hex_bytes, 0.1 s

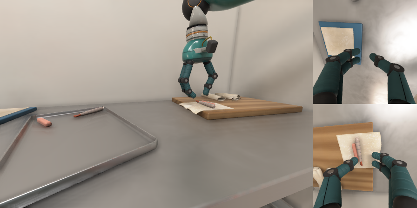R 132 42 384, 11 99 3, -97 12 -21, 32, tips 0 -25 146, 12 24 147, -12 24 147. L -420 22 204, -5 98 18, 29 19 -94, 21, tips 0 20 145, 12 -19 146, -12 -18 147. Base. Head -18 12. Camera 958, 0 21 98, 100 0 0

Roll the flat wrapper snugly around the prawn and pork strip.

7FE7DF80E7DF80A800BF2800800800800800800800800800800800800800800800D3C800800800800800800800800800800800800800800
